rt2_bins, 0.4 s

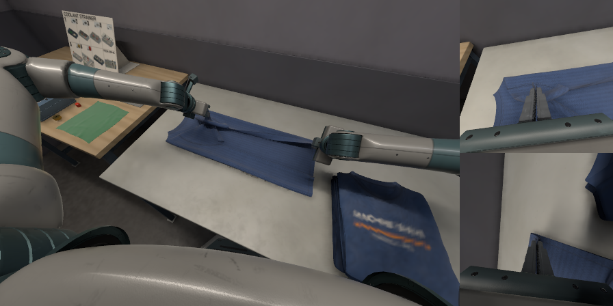R 594 -300 46, 64 -17 -75, -73 19 -66, 4. L 674 200 93, 63 -16 -76, -25 -97 0, 5. Base. Camera 128 10 566, 58 8 -81, 14 -99 0

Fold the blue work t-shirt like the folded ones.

0 120 131 125 125 113 127 255 107 133 111 125 117 128 242 128 128 128
